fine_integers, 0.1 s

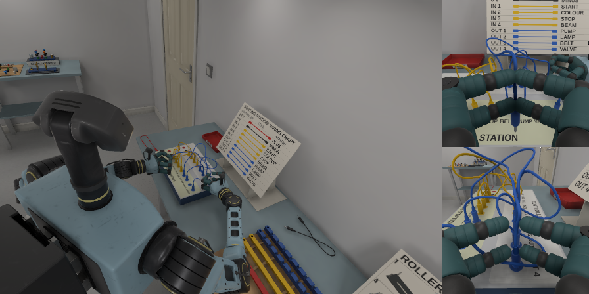R 594 25 102, 50 86 -7, 87 -50 0, 9, tips 19 -13 108, 19 12 108, -19 12 108, -19 -12 108. L 509 170 179, 86 -50 -7, -50 -87 0, 0, tips 19 5 109, 19 -6 109, -19 -6 108, -19 6 108. Base. Camera -127 -382 862, 73 37 -58, 50 -86 9
59435,2467,10191,-16456,-9509,-15353,870,1857,-1315,10839,1857,1174,10816,-1857,1206,10843,-1857,-1223,10816,50948,17026,17882,20048,-5397,18619,0,1857,516,10924,1857,-624,10895,-1857,-626,10831,-1857,638,10846,0,0,0

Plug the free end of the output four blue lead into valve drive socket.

59468,2460,10133,-16467,-9515,-15348,1345,1857,-1468,10852,1857,1536,10874,-1857,1568,10897,-1857,-1504,10908,50973,17025,17846,20052,-5396,18615,0,1857,-207,10310,1857,413,10067,-1857,286,10115,-1857,-272,10134,-5,-6,-2
